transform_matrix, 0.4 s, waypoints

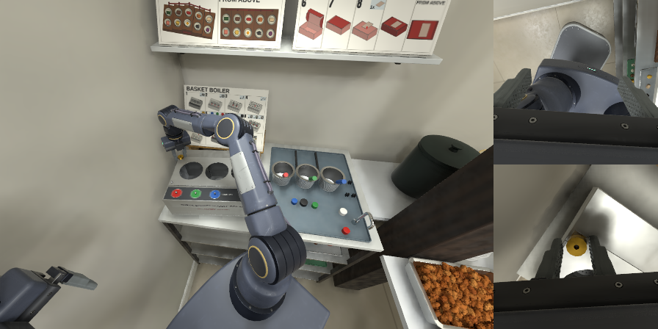R 664 -275 162, 10 6 -99, -21 -97 -8, 33. L 251 157 381, 0 0 -100, 34 -94 0, 110. Base. Head -47 48. Camera 26 -58 764, 45 -49 -75, -73 -68 0
right matrix: 0.973 -0.210 0.098 0.664 -0.217 -0.974 0.063 -0.275 0.082 -0.083 -0.993 0.162; gripper: 0.033
left matrix: 0.941 0.338 0.002 0.251 0.338 -0.941 -0.001 0.157 0.001 0.002 -1.000 0.381; gripper: 0.110
base: 0.000 0.000 0.000
head: -0.819 0.839

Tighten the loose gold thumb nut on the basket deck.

right matrix: 0.761 0.642 0.094 0.664 0.638 -0.767 0.065 -0.275 0.114 0.011 -0.993 0.162
left matrix: 0.941 0.338 0.003 0.251 0.338 -0.941 -0.001 0.157 0.002 0.002 -1.000 0.381
